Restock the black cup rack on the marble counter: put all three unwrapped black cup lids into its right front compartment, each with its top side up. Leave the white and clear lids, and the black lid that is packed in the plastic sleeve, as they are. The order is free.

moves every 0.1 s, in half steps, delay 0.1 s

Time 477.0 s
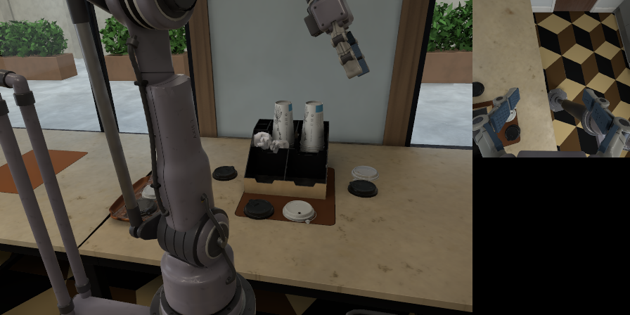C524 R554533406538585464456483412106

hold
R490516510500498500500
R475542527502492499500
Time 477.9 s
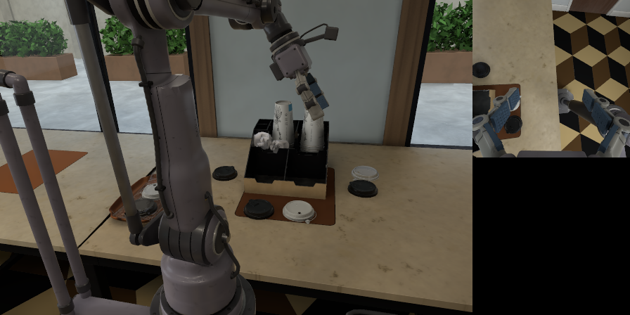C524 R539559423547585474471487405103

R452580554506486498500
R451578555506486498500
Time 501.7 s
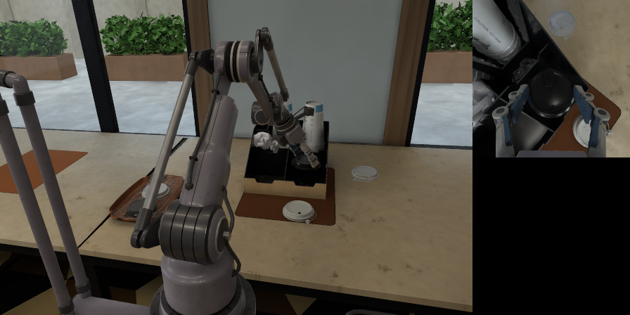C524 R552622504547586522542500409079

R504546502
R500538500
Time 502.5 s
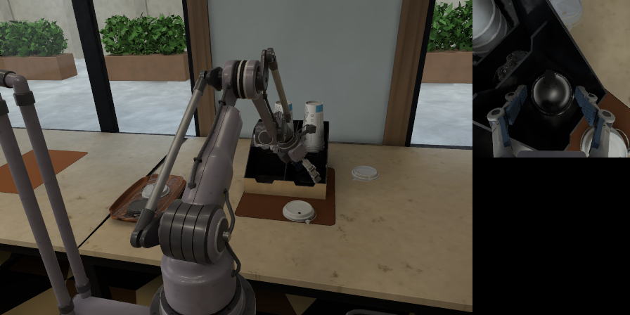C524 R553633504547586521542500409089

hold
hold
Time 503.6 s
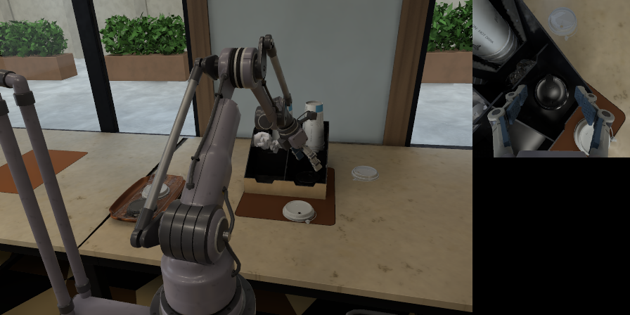C524 R553617504547586521542500409085

R495416479503500498503
R493422463502500496500
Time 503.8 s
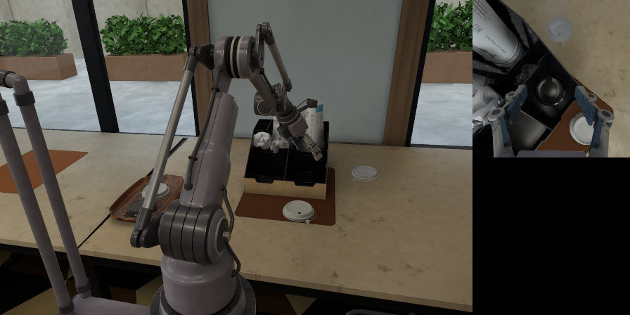C524 R552608501547585522542500409085

R488432449503500493521
R486446439503500493500
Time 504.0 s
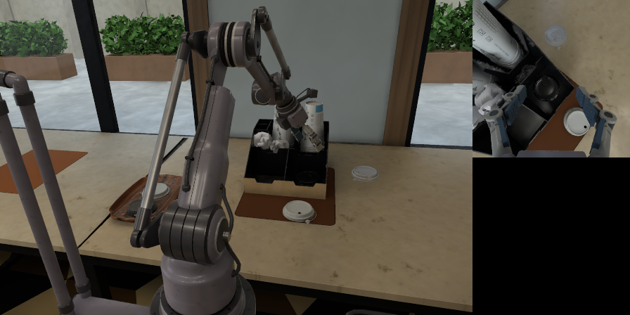C524 R551600496549584523542500409098

R486458436504500495500
R489470447502500496500
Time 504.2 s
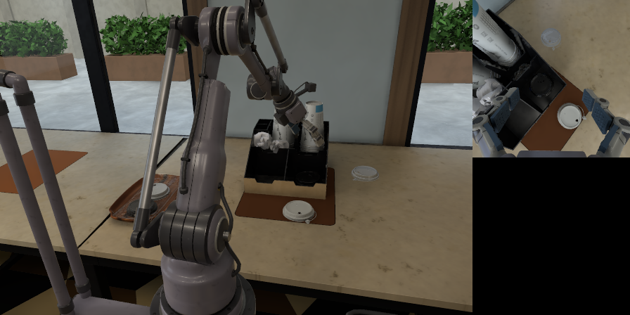C524 R549595489551583524542501409106

R493482463500502497500
R496492481
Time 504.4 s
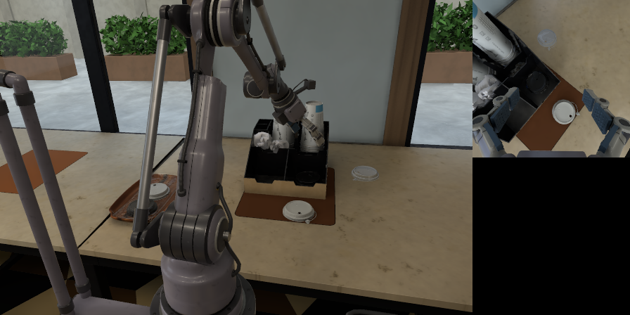C524 R548593484552582524542500409106

R498498494499500498500
hold
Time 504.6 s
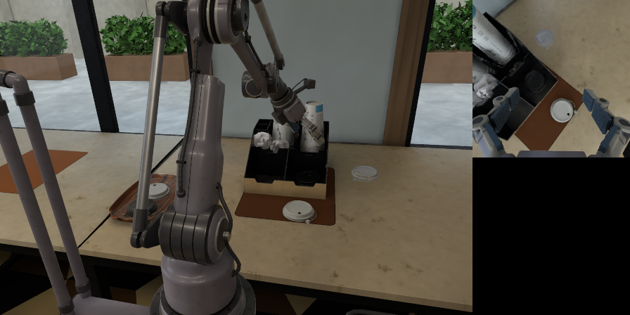C524 R548592483552582524542500409106

R500500500500500500500
hold
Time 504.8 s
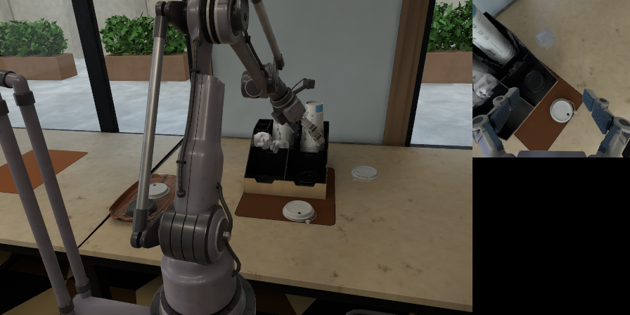C524 R548592484552582524542500409106

hold
hold
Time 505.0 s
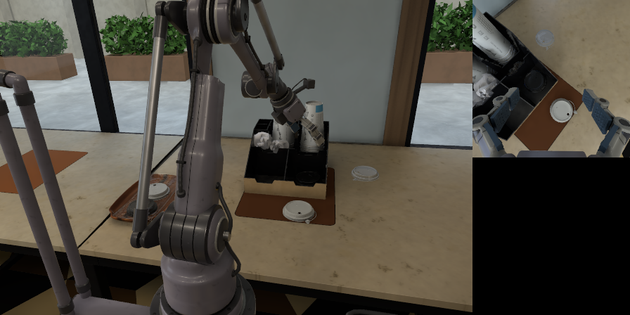C524 R548592483552582524542500409106

hold
hold
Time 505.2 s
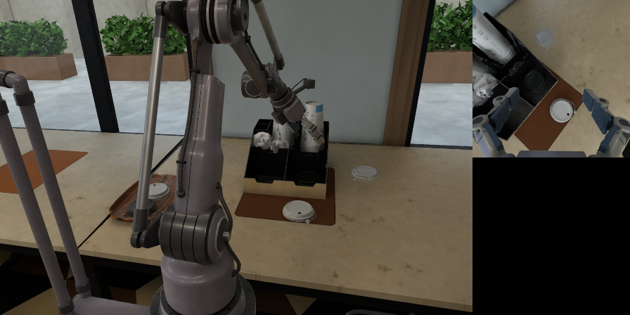C524 R548592483552582524542500409106

hold
hold
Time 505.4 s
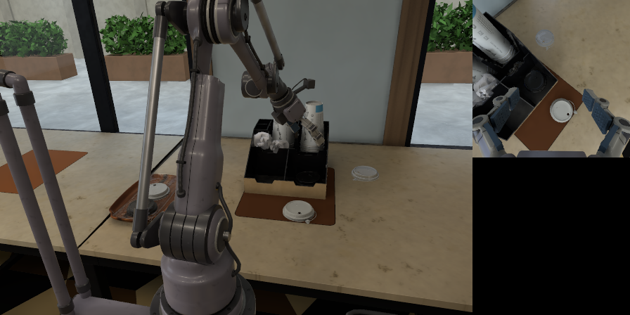C524 R548592483552582524542500409106

done
